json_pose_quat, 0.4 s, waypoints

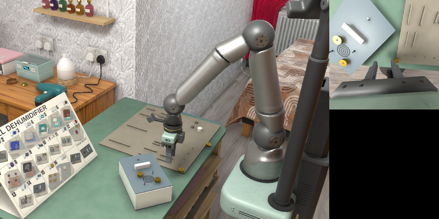R 354 162 111, 0 1 -100, 18 -98 -1, 38. Base. Camera -121 1188 921, 39 -79 -47, -88 -47 5
{"arm": {"position": [0.354, 0.162, 0.111], "rotation": [0.003, -0.996, -0.090, 0.000], "gripper": 0.038}, "base": [0.000, 0.000, 0.000]}

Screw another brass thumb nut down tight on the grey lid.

{"arm": {"position": [0.341, 0.130, 0.099], "rotation": [-0.002, -0.915, -0.403, 0.001]}}
